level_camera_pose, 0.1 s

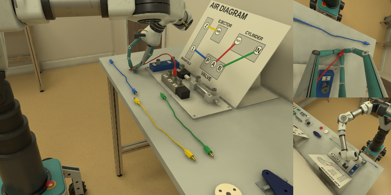R -55 475 1021, -45 88 17, -11 -24 97, 11, tips 0 -13 199, 10 5 199, -10 7 199. Base. Camera 494, 0 52 85, 100 0 0
R486619505455588517489476597011t500500500i500500500m500500500 B500500500

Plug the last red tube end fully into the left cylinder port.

R486614505455588517489476597000t500508497i490495496m511493495
